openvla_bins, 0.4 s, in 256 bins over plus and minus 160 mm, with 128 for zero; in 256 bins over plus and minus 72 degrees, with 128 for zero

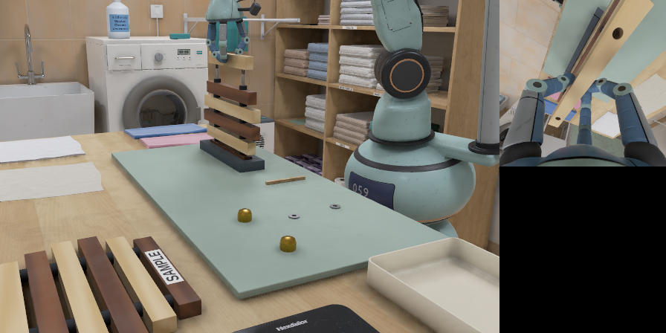R -56 -269 1256, 5 95 30, -89 18 -41, 15, tips 0 -22 147, 6 10 141, -6 10 141. Base. Camera 363, 1 -96 -28

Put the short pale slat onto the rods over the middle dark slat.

128 130 128 128 128 128 0 128 128 128 128 128 128 128 128 128 128 128 128
